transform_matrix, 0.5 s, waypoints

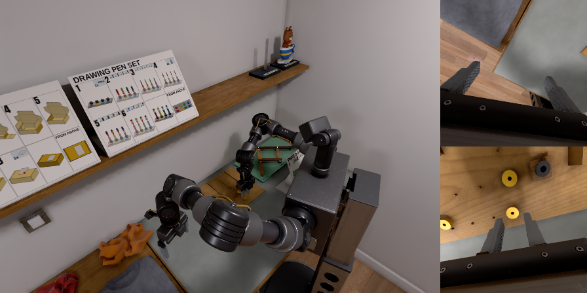R 430 -144 59, 0 0 -100, -37 -93 0, 34. L 447 448 360, 0 0 -100, 0 -100 0, 110. Base. Camera 7 826 1201, 42 -69 -59, -87 -49 -4
right matrix: 0.930 -0.367 0.000 0.430 -0.367 -0.930 -0.001 -0.144 0.001 0.001 -1.000 0.059; gripper: 0.034
left matrix: 1.000 0.000 0.000 0.447 0.000 -1.000 0.000 0.448 0.000 0.000 -1.000 0.360; gripper: 0.110
base: 0.000 0.000 0.000

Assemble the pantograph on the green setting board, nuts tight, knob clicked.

right matrix: 0.930 -0.367 0.001 0.432 -0.367 -0.930 -0.001 -0.142 0.001 0.000 -1.000 0.024
left matrix: 1.000 0.000 0.001 0.447 0.000 -1.000 0.000 0.448 0.001 0.000 -1.000 0.360
